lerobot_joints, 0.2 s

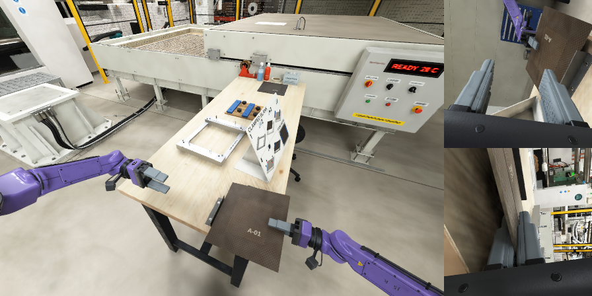R joints 144 114 -4 118 -11 -40 -18, 390 -201 57, 46 87 -17, 8 15 99, 7. L joints 104 45 42 76 49 -109 4, 484 173 201, -41 -90 -12, 2 12 -99, 55. Torso joints 807. Base. Camera 135 -4 670, 74 -4 -67, -6 -100 0
{"right_j1.pos": 144.3, "right_j2.pos": 114.3, "right_j3.pos": -4.0, "right_j4.pos": 117.6, "right_j5.pos": -11.5, "right_j6.pos": -40.0, "right_j7.pos": -18.3, "right_grip.pos": 7, "left_j1.pos": 104.5, "left_j2.pos": 44.7, "left_j3.pos": 42.4, "left_j4.pos": 76.1, "left_j5.pos": 49.1, "left_j6.pos": -108.9, "left_j7.pos": 4.2, "left_grip.pos": 59, "t1.pos": 807.1, "forward.pos": 0.0, "left.pos": 0.0, "turn_left.pos": 0.0}

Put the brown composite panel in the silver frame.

{"right_j1.pos": 134.0, "right_j2.pos": 111.6, "right_j3.pos": 8.1, "right_j4.pos": 123.3, "right_j5.pos": -8.6, "right_j6.pos": -39.5, "right_j7.pos": -17.2, "right_grip.pos": 5, "left_j1.pos": 97.5, "left_j2.pos": 39.4, "left_j3.pos": 44.7, "left_j4.pos": 72.3, "left_j5.pos": 51.6, "left_j6.pos": -106.9, "left_j7.pos": -1.0, "left_grip.pos": 54, "t1.pos": 807.2, "forward.pos": -0.1, "left.pos": 0.0, "turn_left.pos": 0.0}
